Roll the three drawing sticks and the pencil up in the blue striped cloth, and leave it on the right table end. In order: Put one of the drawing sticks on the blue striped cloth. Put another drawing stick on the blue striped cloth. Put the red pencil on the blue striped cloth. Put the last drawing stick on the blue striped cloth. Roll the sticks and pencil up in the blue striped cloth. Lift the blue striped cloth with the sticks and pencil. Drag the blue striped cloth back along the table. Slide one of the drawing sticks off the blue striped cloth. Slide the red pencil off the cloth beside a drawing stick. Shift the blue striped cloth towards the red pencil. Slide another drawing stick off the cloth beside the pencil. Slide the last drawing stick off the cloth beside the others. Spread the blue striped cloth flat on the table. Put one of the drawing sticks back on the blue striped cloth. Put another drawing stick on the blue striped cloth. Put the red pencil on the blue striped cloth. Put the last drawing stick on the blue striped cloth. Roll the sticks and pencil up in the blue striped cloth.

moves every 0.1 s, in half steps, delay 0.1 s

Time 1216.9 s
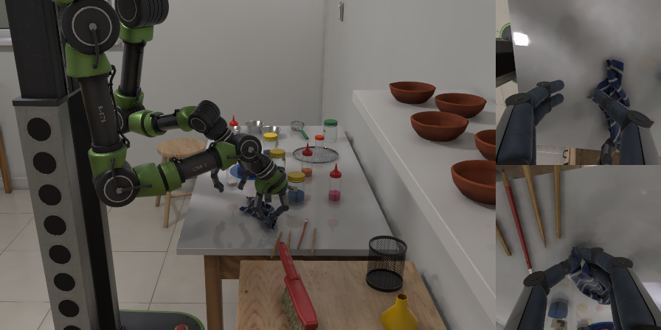C522 R513667579500599514400499506000t500496642i512507644m488507645e416621539 L484659615501600500600499505043t500530646i512471647m488471647e397617665

hold
L497498500
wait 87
L502502496
L506504492500502500500t500499500i500501500m500501500
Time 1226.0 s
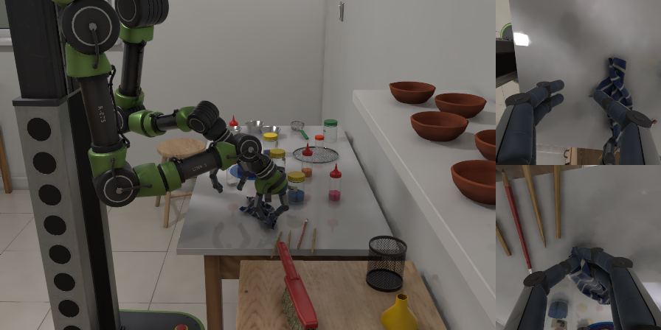C522 R513667579500599514400499506000t500496642i512507644m488507645e416621539 L483659615501600500600499505043t500530646i512471647m488471647e397617665

L513506484
L519508479500504500500
L523512474t500496499i500504499m500504499
L524514473500504500500t500499500i500501500m500501500
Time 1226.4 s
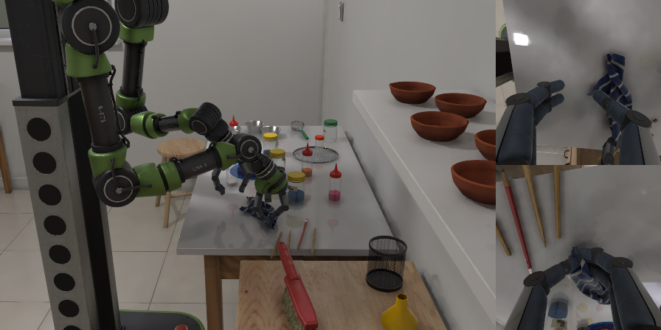C522 R513667579500599514400499506000t500496642i512507644m488507645e416621539 L486660613501600500600499503041t500530646i512471647m488471647e400618664

L521514472t500496499i500503499m500503499
L520512474498504501500t500501500i500499500m500499500
L516510479t500497500i500503500m500503500
L513508484t500500501i500500501m500500501
